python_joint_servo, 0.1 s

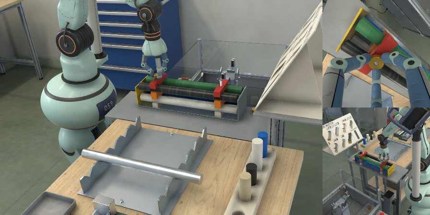R joints -2 5 129 0 40 -7, 346 12 1032, 0 0 -100, 99 15 0, 23, tips 0 -20 146, 18 9 146, -17 10 146. Torso joints 312. Base. Camera 1012 -1211 1687, -41 76 -50, 90 42 -11
arm.servo_j([-0.034, 0.095, 2.257, -0.003, 0.705, -0.114])
arm.gripper.move(0.023)
arm.move_thumb(0.000, -0.020, 0.146)
arm.move_index(0.018, 0.009, 0.146)
arm.move_middle(-0.017, 0.010, 0.146)
torso.move(0.312)
base.move(0.000, 0.000, 0.000)

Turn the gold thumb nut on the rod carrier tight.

arm.servo_j([-0.034, 0.093, 2.257, -0.002, 0.706, 0.372])
arm.gripper.move(0.009)
arm.move_thumb(0.000, -0.007, 0.140)
arm.move_index(0.001, 0.000, 0.137)
arm.move_middle(-0.001, 0.000, 0.137)
